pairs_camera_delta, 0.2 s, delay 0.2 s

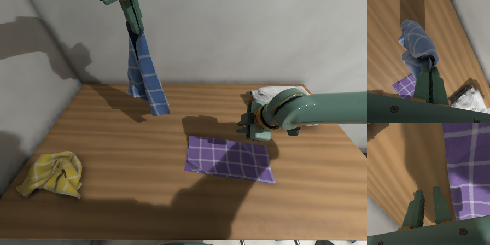R 203 18 530, -17 22 96, -15 96 -25, 16. L -112 -231 357, 4 41 91, 71 -65 26, 2. Base. Head 0 50. Camera 1285, 0 -64 -77

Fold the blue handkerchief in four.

R: position x=+0 y=+0 z=+0 | L: position x=+2 y=-1 z=-3 rotation rx=+0.2 ry=+0.4 rz=+1.5 grip=-2 | base forward=+0 left=+0 turn_left=+0.0
